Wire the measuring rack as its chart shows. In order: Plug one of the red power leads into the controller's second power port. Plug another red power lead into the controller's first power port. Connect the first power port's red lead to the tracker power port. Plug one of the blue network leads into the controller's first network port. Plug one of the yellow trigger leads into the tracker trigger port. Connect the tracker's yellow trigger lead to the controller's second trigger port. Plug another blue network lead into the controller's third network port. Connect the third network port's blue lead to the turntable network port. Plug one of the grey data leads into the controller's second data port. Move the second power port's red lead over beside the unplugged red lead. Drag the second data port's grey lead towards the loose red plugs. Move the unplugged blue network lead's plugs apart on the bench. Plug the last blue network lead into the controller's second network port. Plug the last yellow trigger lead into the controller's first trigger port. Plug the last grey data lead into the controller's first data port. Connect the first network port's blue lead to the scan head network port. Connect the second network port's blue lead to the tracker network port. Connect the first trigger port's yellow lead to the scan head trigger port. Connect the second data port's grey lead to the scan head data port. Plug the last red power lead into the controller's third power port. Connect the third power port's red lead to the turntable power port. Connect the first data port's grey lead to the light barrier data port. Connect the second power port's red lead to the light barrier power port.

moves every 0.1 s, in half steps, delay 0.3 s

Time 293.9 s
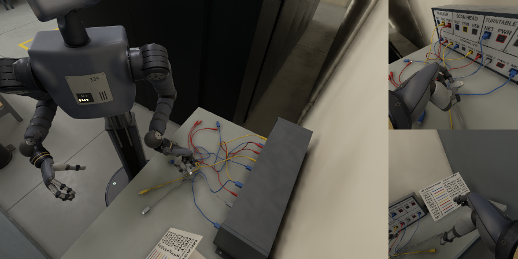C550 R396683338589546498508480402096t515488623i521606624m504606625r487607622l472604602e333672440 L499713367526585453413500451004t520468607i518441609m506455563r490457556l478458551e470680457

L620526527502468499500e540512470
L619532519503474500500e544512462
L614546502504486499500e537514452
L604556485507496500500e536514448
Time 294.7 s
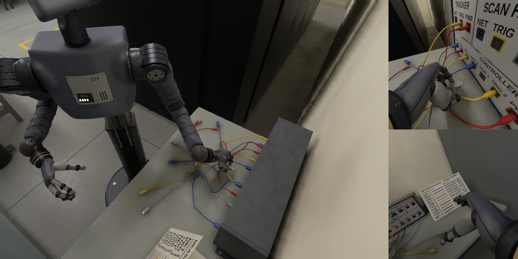C550 R396683338589546498508480402096t515488623i521606624m504606625r487607622l472604602e333672440 L551727378544586473444503417004t520468607i518441609m506455563r490457556l478458551e480685444

L503502498
hold
hold
hold
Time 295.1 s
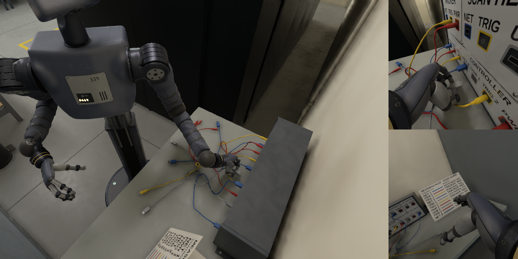C550 R396683338589546498508480402096t515488623i521606624m504606625r487607622l472604602e333672440 L557730375544586474443504418004t519468607i518441609m506455563r490457556l478458551e482687437

L514498489502500499500
L530498480
L532500479502500499500
L525500484
L516500491
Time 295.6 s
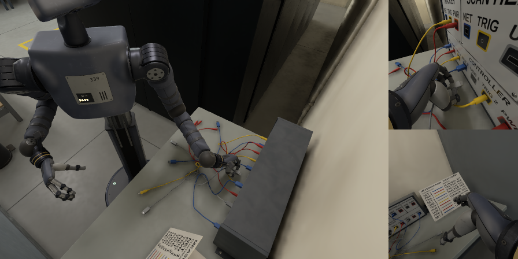C550 R396683338589546498508480402096t515488623i521606624m504606625r487607622l472604602e333672440 L557730375544586474443504418004t519468607i518441609m506455563r490457556l478458551e483687436

L509498496
L506498495
L508498494
L508500494499500498500
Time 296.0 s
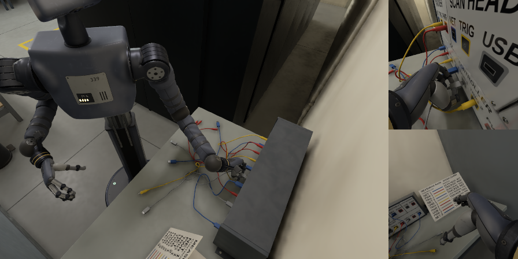C550 R396683338589546498508480402096t515488623i521606624m504606625r487607622l472604602e333672440 L564730371544586475443505418004t519468607i518441609m506455563r490457556l478458551e486687431

hold
hold
hold
hold
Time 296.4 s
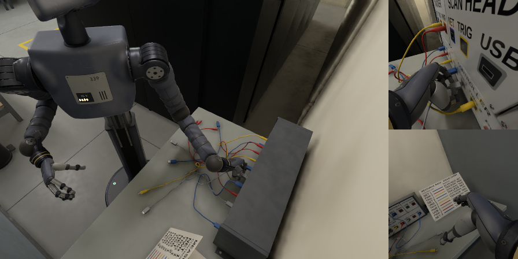C550 R396683339589546498508480402096t515488623i521606624m504606625r487607622l472604602e333672440 L564730371544586475443505418004t518467607i518440609m506455563r490457556l478458551e487687430

L506498488
L508498484
L508498481t502477484i506525480
L510500480e497504480
L512500479e492506476
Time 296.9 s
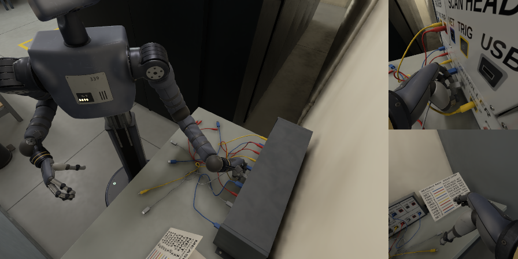C550 R396683339589546498508480402096t515488623i521606624m504606625r487607622l472604602e333672440 L565730371545586475444505418004t517467607i518440609m506455563r490457556l478458551e487687430

L512500479t505479487e492506476
L510498477
L509500476t508480488i506526481
L510500477
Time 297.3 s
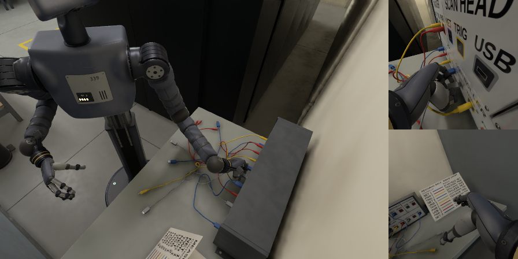C550 R396683339589546498508480402096t515488623i521606624m504606625r487607622l472604602e333672440 L566730370545586475444506417003t513466606i518439609m506455563r490457556l478458551e486688428

L508502477
hold
hold
L504500489
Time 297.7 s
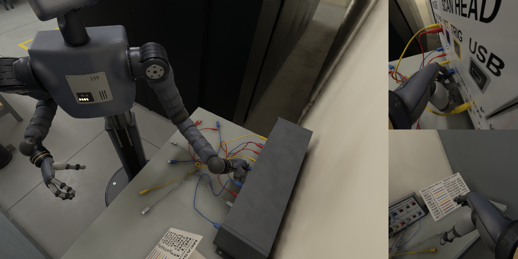C550 R396683339589546498508480402096t515488623i521606624m504606625r487607622l472604602e333672440 L567729369545586475444506417003t512465605i518438610m506455563r490457556l478458551e486688426

L504500495
L503500498
L506500501
hold
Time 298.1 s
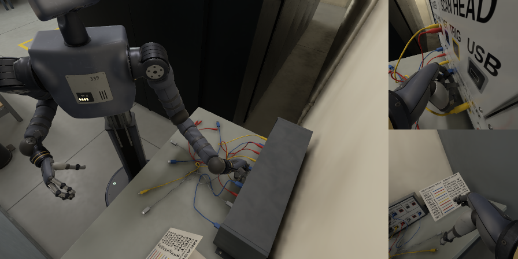C550 R396683339589546498508480402096t515488623i521606624m504606625r487607622l472604602e333672440 L567729369545586475444505418003t513465605i518438610m506455563r490457556l478458551e486688426

L504500499
L504500499t507479487
hold
hold
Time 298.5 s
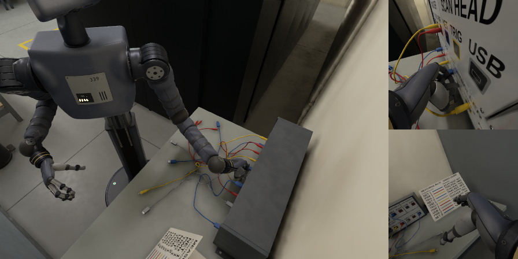C550 R396683338589546498508480402096t515488623i521606624m504606625r487607622l472604602e333672440 L567729369545586474443505418003t513466605i518439610m506455563r490457556l478458551e486688427

L503500500499496498500
L500500500497490500500
L499500498496488498500
L500500497496490498500
